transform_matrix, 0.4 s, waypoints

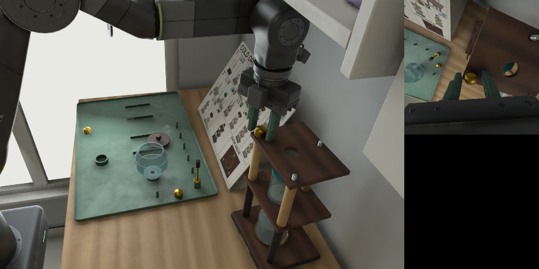R 674 15 305, 0 0 -100, 54 -84 0, 36. Base. Camera 416 -498 734, 19 76 -62, 97 -22 3
matrix: 0.845 0.535 -0.002 0.674 0.535 -0.845 -0.001 0.015 -0.002 0.000 -1.000 0.305; gripper: 0.036
base: 0.000 0.000 0.000

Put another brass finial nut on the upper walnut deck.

matrix: 0.844 0.536 -0.002 0.671 0.536 -0.844 -0.001 0.015 -0.002 0.000 -1.000 0.323
